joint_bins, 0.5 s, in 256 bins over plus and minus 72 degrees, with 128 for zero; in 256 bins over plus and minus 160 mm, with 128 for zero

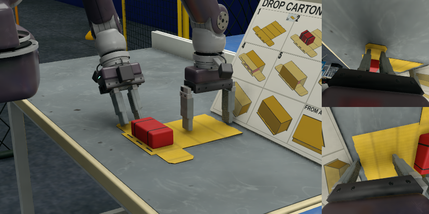R joints -20 68 11 63 1 40 -72, 531 -20 19, -3 0 -100, -100 -1 3, 94. L joints 1 26 71 68 66 34 -152, 392 83 19, 1 -50 -86, 100 1 1, 27. Torso joints 773. Base. Camera -74 -965 416, 44 84 -31, 88 -47 -3

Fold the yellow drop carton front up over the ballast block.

128 129 128 127 128 127 128 255 128 128 128 128 128 128 128 72 128 128 128 128
